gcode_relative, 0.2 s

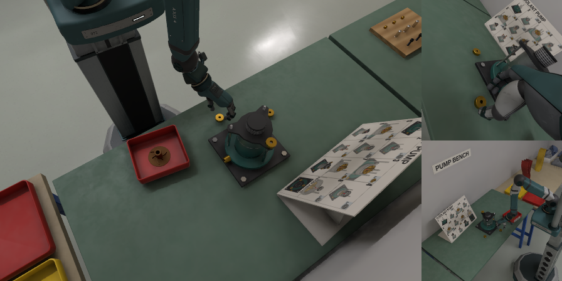R 412 240 50, 0 0 -100, 85 53 0, 42, tips 15 18 124, 23 75 125, 6 75 125. Base. Camera 841 -34 837, -39 22 -89, 48 88 0

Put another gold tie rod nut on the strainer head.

G91 G1 X1.4 Y0.1 Z-12.3 A-0.1 B-0.1 C-0.1 S42.1
